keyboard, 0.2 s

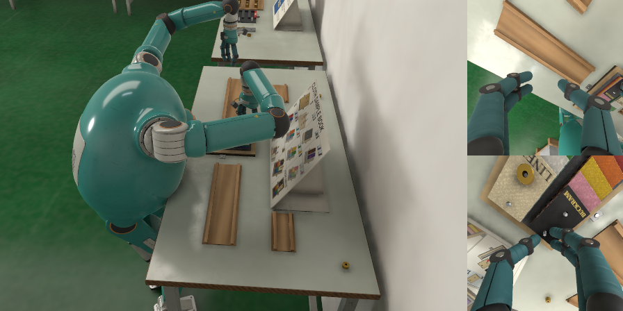R 67 897 1279, 0 100 1, -65 0 76, 14, tips 0 -16 146, 12 15 147, -12 16 147. L -8 770 1578, 0 100 0, 44 0 -90, 40, tips 0 29 145, 12 -28 146, -12 -28 146. Base. Camera 1813, 1 64 77, 100 -1 0

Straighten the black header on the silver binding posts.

R> f2 x1 L> x1
